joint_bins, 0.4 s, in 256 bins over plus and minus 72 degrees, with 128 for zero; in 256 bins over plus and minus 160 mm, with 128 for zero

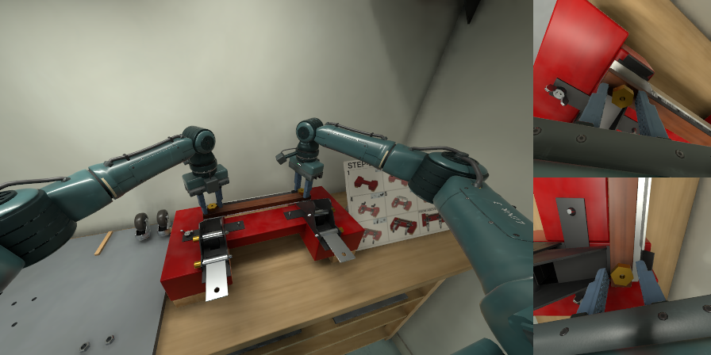R joints 91 40 -85 72 89 -95 -73, 565 -274 167, 1 0 -100, 97 25 1, 37. L joints 90 6 -82 58 86 -96 73, 562 24 166, 0 0 -100, 38 -93 0, 37. Torso joints 427. Base. Head -15 31. Camera 116 -24 519, 83 -23 -52, -27 -96 0

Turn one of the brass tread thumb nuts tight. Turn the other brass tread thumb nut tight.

130 129 125 129 130 130 37 87 128 128 129 129 127 127 220 87 127 128 128 128 128 128
